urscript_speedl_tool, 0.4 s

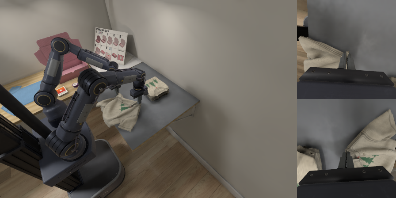R -117 727 664, -9 99 -7, -79 -11 -61, 2. L -297 747 785, -9 99 -6, 70 11 71, 4. Base. Camera 1582, -5 73 69, 100 7 0

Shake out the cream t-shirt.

speedl(in_tool([-0.003, -0.084, 0.063, -0.07, 0.01, 0.00]), a=5) # right
rq_move(255) # right
speedl(in_tool([-0.010, 0.061, 0.026, 0.09, 0.00, -0.10]), a=5) # left
rq_move(250) # left
set_base([0.000, 0.000, 0.000])
